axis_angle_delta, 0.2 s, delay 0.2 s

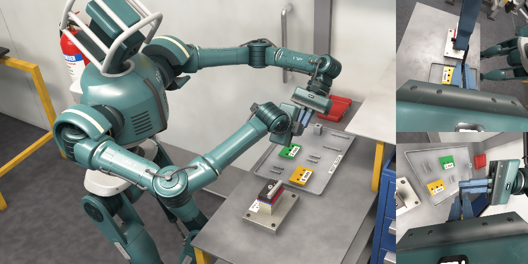R 520 142 221, 5 71 -71, 5 71 71, 5. L 509 186 188, -19 -69 -70, -98 16 12, 6. Base. Camera 936 -938 1117, -46 65 -60, 86 49 -12

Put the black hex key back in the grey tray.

right position: 0.0 0.0 0.0; gripper: 2.6
left position: 0.0 0.0 0.0; rotation: -0.09 -0.70 -0.70 0.1; gripper: 0.0
base: 0.0 0.0 0.0
